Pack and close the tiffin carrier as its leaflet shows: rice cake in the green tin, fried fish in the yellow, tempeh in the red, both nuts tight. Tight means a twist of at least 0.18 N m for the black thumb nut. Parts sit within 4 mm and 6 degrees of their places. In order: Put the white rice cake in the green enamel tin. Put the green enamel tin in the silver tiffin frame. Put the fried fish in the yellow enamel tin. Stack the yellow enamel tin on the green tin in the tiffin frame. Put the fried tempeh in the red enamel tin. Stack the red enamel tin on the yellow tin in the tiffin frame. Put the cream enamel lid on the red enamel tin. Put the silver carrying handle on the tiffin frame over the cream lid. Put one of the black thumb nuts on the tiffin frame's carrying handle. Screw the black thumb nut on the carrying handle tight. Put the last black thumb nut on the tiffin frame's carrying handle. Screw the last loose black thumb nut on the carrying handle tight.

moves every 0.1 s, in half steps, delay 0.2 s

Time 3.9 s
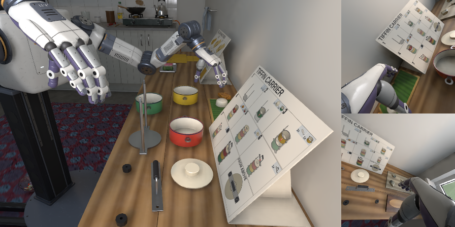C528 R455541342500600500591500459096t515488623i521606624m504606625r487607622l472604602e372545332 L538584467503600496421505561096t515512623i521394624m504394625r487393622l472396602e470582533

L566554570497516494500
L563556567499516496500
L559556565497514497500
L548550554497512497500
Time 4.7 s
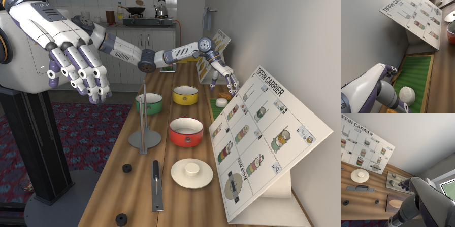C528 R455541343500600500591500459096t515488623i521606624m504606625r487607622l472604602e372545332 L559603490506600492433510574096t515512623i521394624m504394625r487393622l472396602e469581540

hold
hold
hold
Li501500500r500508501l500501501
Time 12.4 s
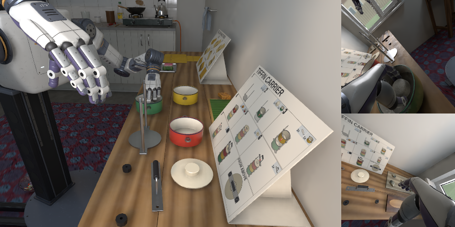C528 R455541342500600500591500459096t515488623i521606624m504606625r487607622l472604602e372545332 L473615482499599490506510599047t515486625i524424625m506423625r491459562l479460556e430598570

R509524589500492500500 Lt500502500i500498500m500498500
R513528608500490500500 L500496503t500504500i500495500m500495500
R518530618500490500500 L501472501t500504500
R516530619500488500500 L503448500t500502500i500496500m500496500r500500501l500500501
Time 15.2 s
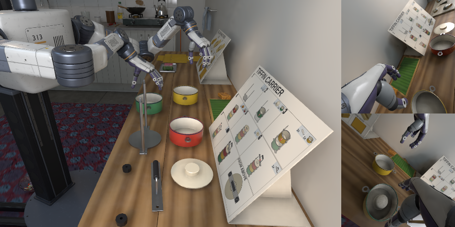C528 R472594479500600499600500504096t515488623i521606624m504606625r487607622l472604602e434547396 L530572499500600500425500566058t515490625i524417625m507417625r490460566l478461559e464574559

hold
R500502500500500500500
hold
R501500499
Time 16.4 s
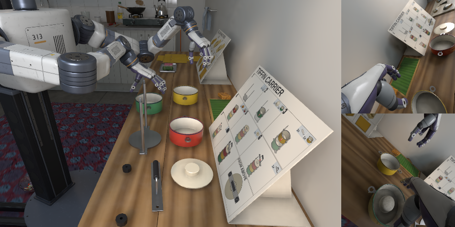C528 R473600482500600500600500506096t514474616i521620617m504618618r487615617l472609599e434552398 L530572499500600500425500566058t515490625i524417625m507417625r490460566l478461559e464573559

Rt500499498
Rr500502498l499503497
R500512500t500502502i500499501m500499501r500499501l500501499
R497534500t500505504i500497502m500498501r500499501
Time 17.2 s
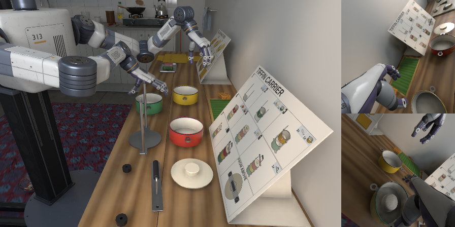C528 R473606482500600500600500506096t515467609i521628608m504629609r487629606l470624584e433555398 L530572499500600500425500566058t515490625i524417625m507417625r490460566l478461559e464573559

hold
hold
hold
Rt500502503i500496504m500495504r500495504l501496505
Rt500504504
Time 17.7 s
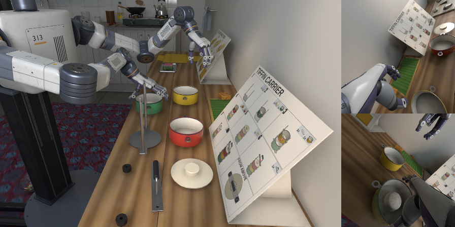C528 R473611482500600500600500506096t515466608i521628608m504629609r487629606l470624584e432560398 L530572499500600500425500566058t515490625i524417625m507417625r490460566l478461559e464574558

Ri500495504m500495504r500495504l501495505
Rt500504503i500494505m500495504r500496504l501495505
Ri500495504m500495504r500496504l501496504
Rt500503502i500494504m500495504r500495504l501497503
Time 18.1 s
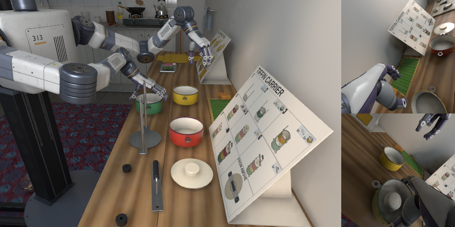C528 R473611482500600500600500506096t515469612i521623613m504624614r487624610l471619590e432560398 L530572499500600500425500566058t515490625i524417625m507417625r490460566l478461559e464574558

Rt500502501i500499500m500495503r500494504l500496504
Rt500503502m500495504r500494504l500495504
Rt500503502m500495503r500494503l500495504
Rt500504503m501500500r500494503l500495503
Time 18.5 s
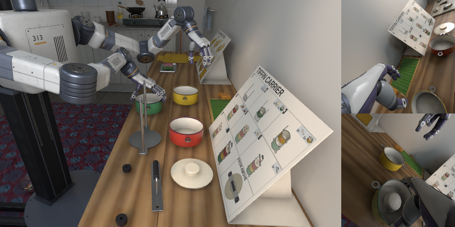C528 R473611482500600500600500506096t515473615i521620615m504617619r488617616l472614595e433560398 L530572499500600500425500566058t515490625i524417625m507417625r490460566l478461559e464574558

Rt500504502m500501499r500495503l500495503
Rt500504502r500496503l500495504
Rm500499500r500501500l500499501
Rt500504501i500498501m500497501r500502498l500504497
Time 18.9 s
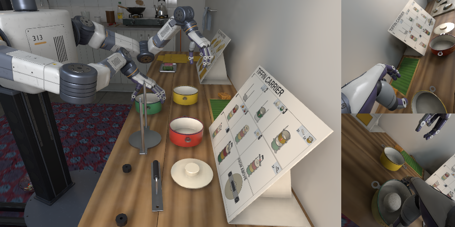C528 R473611482500600500600500506096t515477617i521620615m504617620r488611619l472608599e433560398 L530572499500600500425500566058t515490625i524417625m507417625r490460566l478461559e464574558

Rt501510503i500495502m500496501
Rt501513504i500494503m500495501
Rr500499500
Rt500511504i500494503m500494502r500499500l500499501
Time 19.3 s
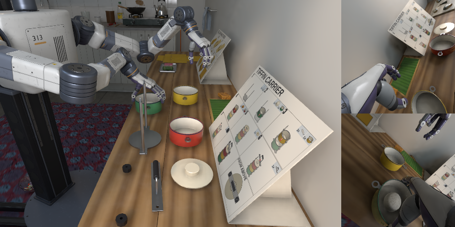C528 R473611482500600500600500506096t515482619i521618616m504616620r487613618l472610598e432560398 L530572499500600500425500566058t515490625i524417625m507417625r490460566l478461559e464574558

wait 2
R500476500r500501500
R500446500
R500410500
R500390497e510430499
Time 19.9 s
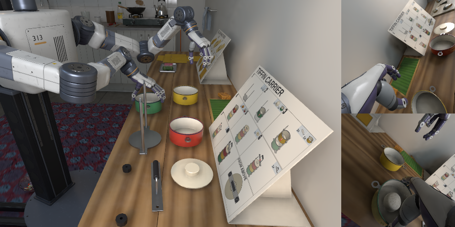C528 R473609482500600500600500506096t515482619i521618616m504616620r487613618l472609599e433560398 L530572499500600500425500566058t515490625i524417625m507417625r490460566l478461559e464574558

R500378489t499511503r500499500e509404492
R502378482e502378484
R502382470499502501500e492362474
R503382463e478352469
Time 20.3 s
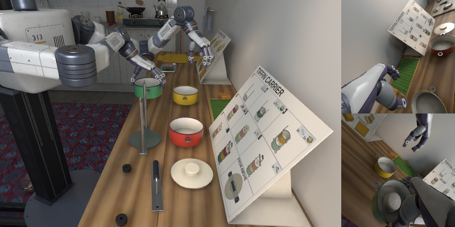C528 R473591482500600500600500506096t515482619i521618616m504616620r487613618l472609599e434547397 L530572499500600500425500566058t515490625i524417625m507417625r490460566l478461559e464574558

R503392449e465362459
R502404436e458398446
R501414418500502500500
R498428407t499510503m501494501r500501500
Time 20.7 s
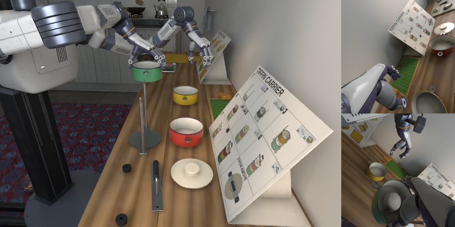C528 R473567473500600499600500505096t515482619i521618616m504616620r487612618l472609599e431521392 L530572499500600500425500566058t515490625i524417625m507417625r490460566l478461559e464574558

R501442395
R502456388
R504470384500502500500e453518409
R505484380e450530409
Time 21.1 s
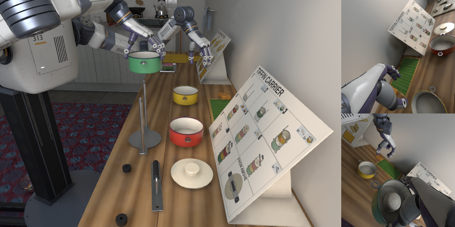C528 R473556458500600499600500504096t515482619i522618616m504615620r487613618l472609599e422512378 L530572499500600500425500566058t515490625i524417625m507417625r490460566l478461559e464574558

R507502381i498495502m501494502r500499501
R505518385
R502542400
R501560418500502500500r500498501
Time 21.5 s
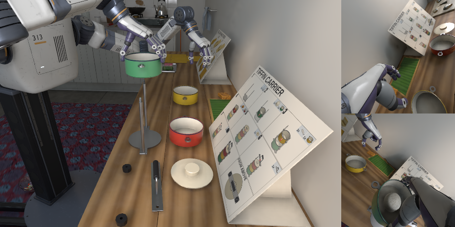C528 R474552436500600500600500503096t514482619i521618616m504616620r487613618l472609599e413517361 L530572499500600500425500566058t515490625i524417625m507417625r490460566l478461559e464574559

R499570450
R499564479
R499542499
hold
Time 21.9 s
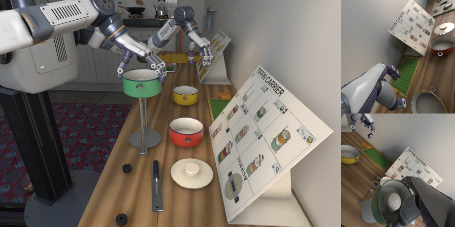C528 R474564419500600500600500502096t514482619i521618616m504615620r487612619l472609599e404525349 L530572499500600500425500566058t515490625i524417625m507417625r490460566l478461559e464574559

R500502500
R500500500
hold
hold
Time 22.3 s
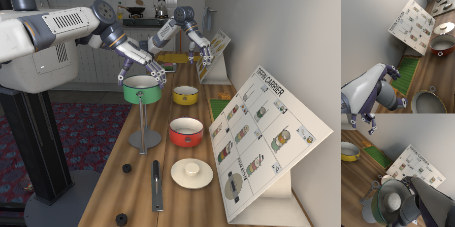C528 R474568419500600500600500502096t514482619i521618616m504615620r487612619l472609599e404528349 L530572499500600500425500566058t515490625i524417625m507417625r490460566l478461559e464574559

hold
hold
R499502501
R499506501499498499500
R497508503
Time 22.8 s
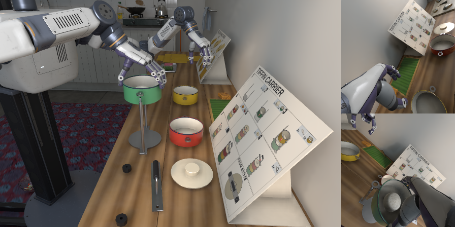C528 R474568419500600500600500502096t514482619i521618616m504615620r487612619l472609599e404528349 L530572499500600500425500566058t515490625i524417625m507417625r490460566l478461559e464574559

R496508501499498499500
R497508500
R500510500
R501510501
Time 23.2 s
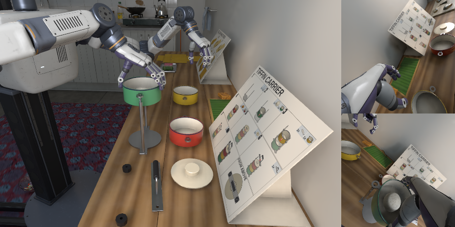C528 R474570419501600499600499503096t514482619i521618616m504615620r487612619l472609599e404528349 L530572499500600500425500566058t515490625i524417625m507417625r490460566l478461559e464574559

R500510503
R499510501
R497512500
R499512499
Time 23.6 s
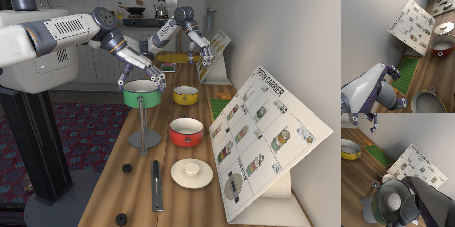C528 R474572420501600499600499503096t514482619i521618616m504615620r487612619l472609599e404530348 L530572499500600500425500566058t515490625i524417625m507417625r490460566l478461559e464574559

R499512499
R500512500
R500510500
R500506500
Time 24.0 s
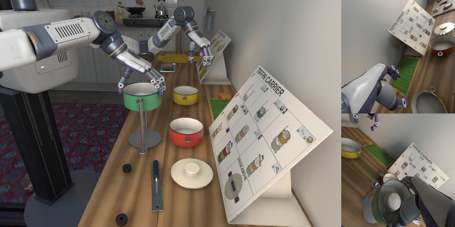C528 R474574419501600499600499503096t514482619i521618616m504615620r487612619l472609599e404531348 L530572499500600500425500566058t515490625i524417625m507417625r490460566l478461559e464574559

hold
hold
hold
R501524501
R501552501
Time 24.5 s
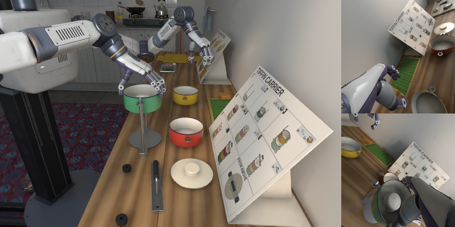C528 R474576419501600499600499503096t514482619i521618616m504615620r487612619l472609599e404532348 L530572499500600500425500566058t515490625i524417625m507417625r490460566l478461559e464574559

R501576501
R500580500499498499500
R497582500
R497582500
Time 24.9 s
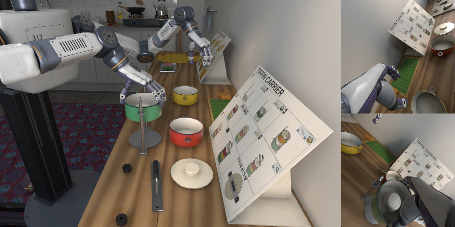C528 R474586419501600499600499503096t514482619i521618616m504615620r487612619l472609599e404536348 L530572499500600500425500566058t515490625i524417625m507417625r490460566l478461559e464574559

R499580499
R499576499
R499562499
R499544499
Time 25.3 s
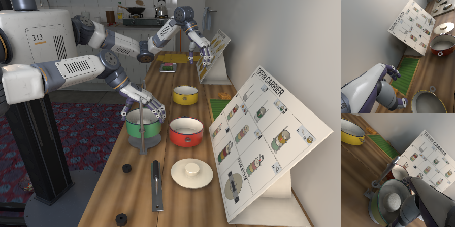C528 R474600419501600498600499504096t514482619i521618616m504615621r487612619l472609599e404545348 L530572499500600500425500566058t515490625i524417625m507417625r490460566l478461559e464574559

R500524500
hold
R501502501
Rt501510503i500495502r500498501
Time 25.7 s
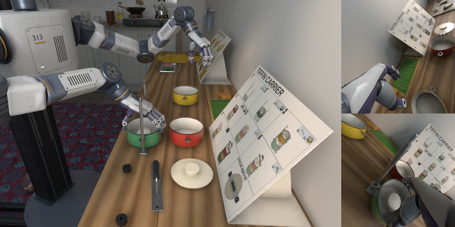C528 R474609419502600498600499504096t514482619i521618616m504615621r487612619l472609599e404550348 L530572499500600500425500566058t515490625i524417625m507417625r490460566l478461559e464574559

hold
hold
R500498500
Ri499495502m500495501r501499500
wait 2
R500502500t500506502i499497501m500497500 L516510485506500494500
Rt500501500i500499500m500499500r500500501 L534522469511500489500
Rt500498499i500502499m500502499r500502499l500502499 L556534451519502482500
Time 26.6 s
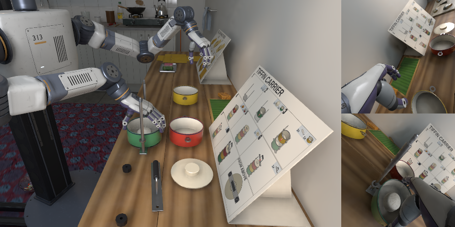C528 R474609419501600498600499504096t515482619i521618616m504615620r487611619l472609599e404550348 L530572499500600500425500566058t515490625i524417625m507417625r490460566l478461559e464574559

Rt500496498i500504497m500504497r500504497l500504497 L570540443523502478500
R500500500t503492496i500508493m500509493r500511492l499510491 L578548434526502475500
R500494500t500486489i500509493m500511491r500514489l498512488 L578552431526502475500
R500470500t497489491 L577556433527502473500
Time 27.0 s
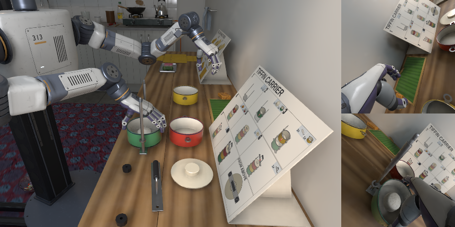C528 R474609419501600498600499504096t515480618i521620614m504618619r487613618l471612597e404551348 L539578492510599510426500567058t515490625i524417625m507417625r490460566l478461559e468574551

R499440499t498495495i500501500r500507494 L575560437526502472500
R500408497500502500500t500499499 L573564440526502472500
R497390494i500499501 L570566443524504473500
R493384484500504500500l500501499 L556564451521504476500
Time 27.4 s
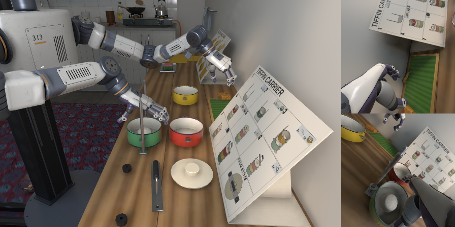C528 R474602419502600498600498504096t514466609i521628608m504629610r487628607l470623586e404548348 L556589479527592528427501568058t515490625i524417625m507417625r490460566l478461559e473575538

R485388467501506501500t500499499 L540558464517502480500
R471402442501508501500 L520542480511500486500
R461418421501508501500 L507524493
R453442403500510503500
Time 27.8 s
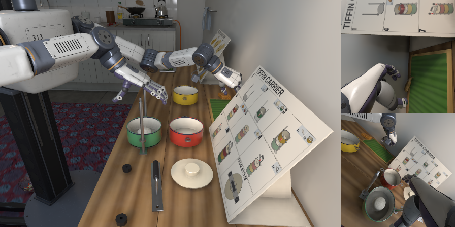C528 R472581415501600499600499501096t515466608i521627609m504629610r487629606l469624585e402537346 L566600471540583540428501569058t515490625i524417625m507417625r490460566l478461559e474577526

R448462396500510503500 L500502500
R446478391501510501500
R444490389501508501500
R444502392500508500500
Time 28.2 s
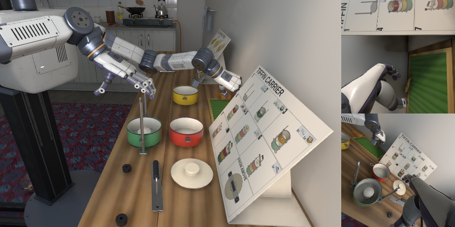C528 R463571397500600499600500495096t515465608i521627609m504629610r487629606l469624585e386532337 L567602470541581541428502569058t515490625i524417625m507417625r490460566l478461559e473579525

R448510399500508500500
R460514416
R471512436500504503500
R486508463
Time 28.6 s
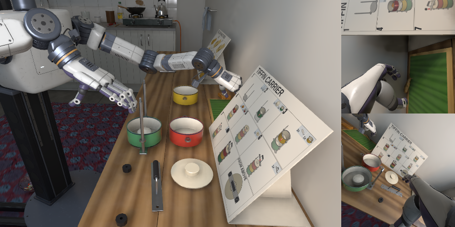C528 R452571377501600500599499489096t515465608i521627609m504629610r487629606l469624585e364535330 L567602470541581541428502569058t515490625i524417625m507417625r490460566l478461559e473579525

R494504483
R500500497500502500500
R500500500
Re501492501
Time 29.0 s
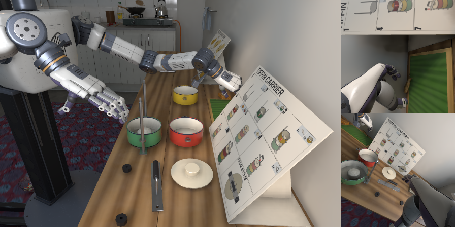C528 R450572371500600500599500488096t515465608i521627609m504629610r487629606l469624585e356536329 L567602470541581541428502569058t515490625i524417625m507417625r490460566l478461559e473579525

hold
hold
hold
Li499498501
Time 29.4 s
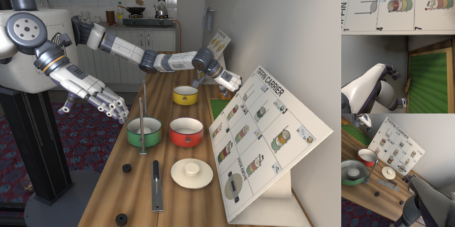C528 R450572371500600500599500487096t515465608i521627609m504629610r487629606l469624585e356535329 L567602470541581541428502569058t515490625i524417625m507417625r490460566l478461559e473579525

Lt500505500i498493501m499510497
Lt500513500i495486501m498530481
Lt500519499i494485500m499535462
Lt500517498i494486497m501525460
hold
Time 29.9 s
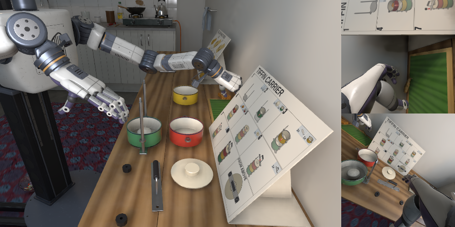C528 R450572371500600500599500487096t515465608i521627609m504629610r487629606l469624585e356535329 L567602470541581541428502569062t515499625i520405626m505441612r490460566l478461559e473579525

Lm501503490
Lm500501494
Lm500499495
Lm500499497
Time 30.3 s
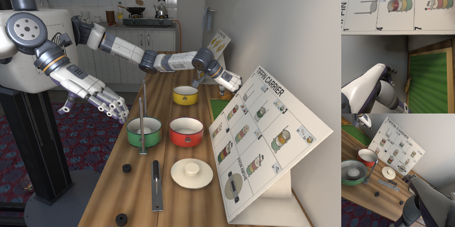C528 R450572371500600500599500487096t515465608i521627609m504629610r487629606l469624585e356535329 L567602470541581541428502569071t515512623i516395623m506457579r490460566l478461559e473579525

Lt500495501i499508502
L500502500t500488501i499519502
L500504500t500486501
L501508501t500487500i500512500
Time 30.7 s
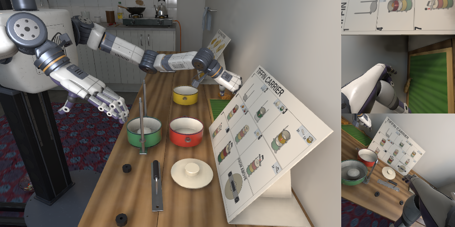C528 R450572371500600500599500487096t515465608i521627609m504629610r487629606l469624585e356535329 L567602470541581541428502569070t515511623i515396624m506456574r490460566l478461559e473579525

L501510501t500487500i500512500
L510512501500500497500t500487500i500512500
L523514500t500488500i500512500
L533520499499500496500t500490500i500505500
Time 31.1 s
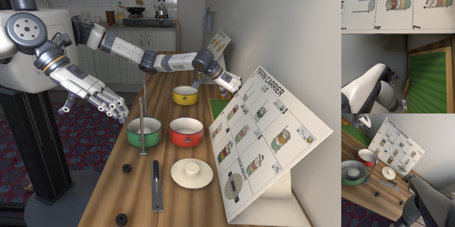C528 R450572371500600500599500487096t515465608i521627609m504629610r487629606l469624585e356535329 L567604471541581541428502569038t515491624i515420625m506456574r490460566l478461559e473579525

L535526499499500496500t500491500i500505500
L535530499500500494500t501499500i501505499
L535528499500500494500t500499500i500503500
L528532497500500494500t500497499i500504499
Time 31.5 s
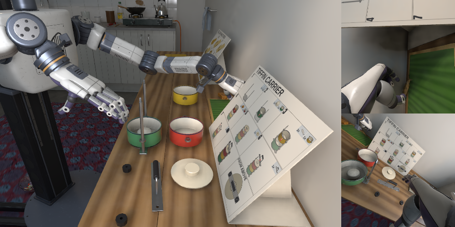C528 R450572371500600500599500487096t515465608i521627609m504629610r487629606l469624585e356535329 L573608471543581540428504569021t515479624i515428625m506456574r490460566l478461559e474579522

L521536499t501488498i501510498m500500497r500499498l501500498
L513542499t500499500i500501500m501500500r500499500l501500500
L506540500t500495499i500505499m500500499r500500499l501500499
L501530501t499504501i499494501m500500502r500500501l500500501
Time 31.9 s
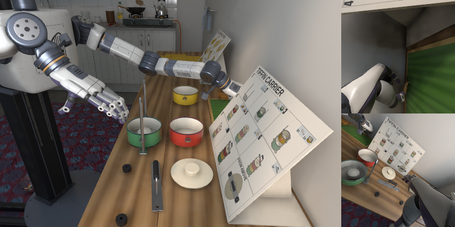C528 R450572371500600500599500487096t515465608i521627609m504629610r487629606l469624585e356535329 L578614470545579540428506569011t516473623i516436624m506456573r490460565l479461558e474579517

hold
Lr500500501
hold
Lt502504501
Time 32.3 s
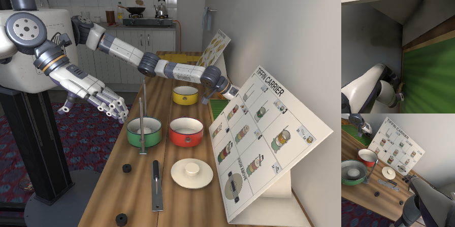C528 R450572371500600500599500487096t515465608i521627609m504629610r487629606l469624585e356535329 L579618470546579540428507569014t514473623i515432625m507457574r490460566l479461559e473580516

Lt502497501i500504500
hold
Lt502496500i500504500
Lt501495500i500504500
L501506501i500504500
Lt502495500i500504500
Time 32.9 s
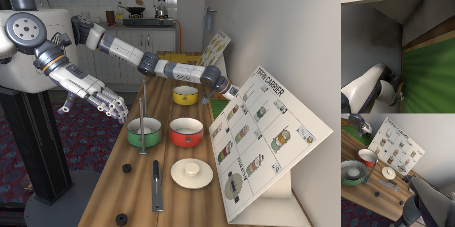C528 R449572371500600500599500487096t515465608i521627609m504629610r487629606l469624585e356535329 L579618470546579540428506569012t514472624i515434625m507457574r490460566l479461559e473580516

Lt502495500i500504500
Lt502497499i500502499
Lt503496499i501503499m500500498r500500498l500500499
Lt503494499i501504499m500500497r500500497l500500498
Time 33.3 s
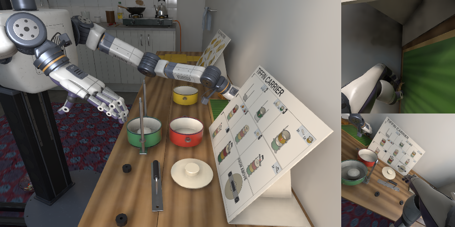C528 R449572371500600500599500487096t515465608i521627609m504629610r487629606l469624585e356535329 L579618470546579541428506569007t513469625i515438626m507456574r490460566l479461559e473580516

Lm500500497r500500497l501500497
Lm500500497r500499498
hold
hold
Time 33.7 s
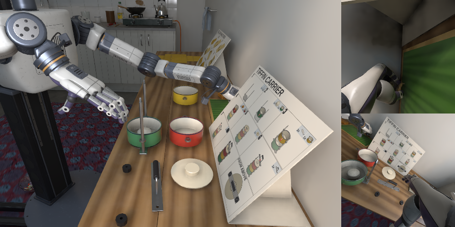C528 R449572371500600500599500487096t515465608i521627609m504629610r487629606l469624585e356535329 L579618470546579540428506569006t513468625i516438625m507456572r490460563l478461557e473580516

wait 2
L492502497
L480500494
L470500490
L468500490
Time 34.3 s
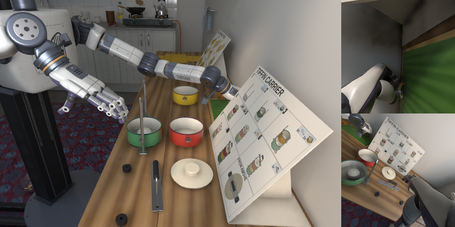C528 R450572371500600500599500487096t515465608i521627609m504629610r487629606l469624585e356535329 L578618470546579541428506569006t513468625i516438625m507456570r490459562l479461556e473580516

L468500490
L468500490
L466500488
L469500488
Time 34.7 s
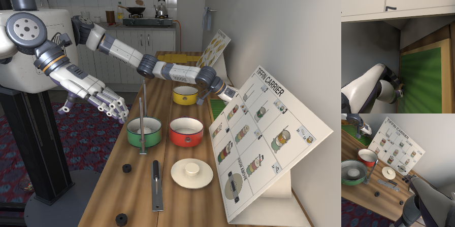C528 R450572371500600500599500487096t515465608i521627609m504629610r487629606l469624585e356535329 L573618468546579540428506569004t514467625i516438625m507456570r490459562l479461556e471583519

L479500493
hold
L500500500
hold
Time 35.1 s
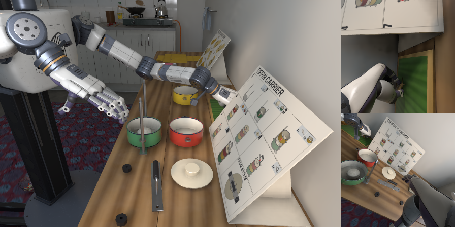C528 R450572371500600500599500487096t515465608i521627609m504629610r487629606l469624585e356535329 L567618466546579540428507569004t514467625i516438625m507456570r490459562l479461556e470586522

hold
hold
Lt500498499i500502499
Lt499500500i500500501
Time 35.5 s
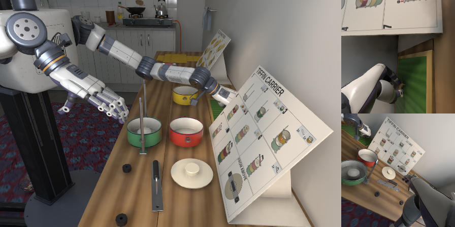C528 R450572371500600500599500487096t515465608i521627609m504629610r487629606l469624585e356535329 L567618466546579540428506569004t514467625i516439625m507456570r490459562l479461556e470586522

L503500500t500502500i500498500
Lt501504500i500496500
Lt501512500i500489499m500500501r500500501l500500501
Lt501515500i500487500m500500502r500500502l500500502
